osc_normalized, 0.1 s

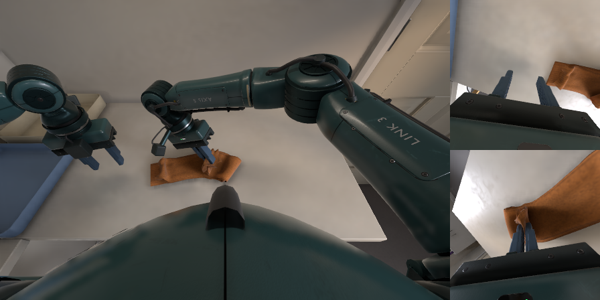R 392 46 847, -16 -46 -87, 29 82 -49, 5. L 353 305 887, 0 0 -100, 26 -97 0, 50. Base. Head 0 52. Camera 105 0 1250, 62 0 -78, 0 -100 0

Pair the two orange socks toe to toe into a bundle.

[0.002, 0.000, -0.003, -0.003, -0.002, 0.005, 1.00, 0.000, 0.000, 0.000, 0.000, 0.000, 0.000, 0.09, 0.000, 0.000, 0.000, 0.000, 0.000]
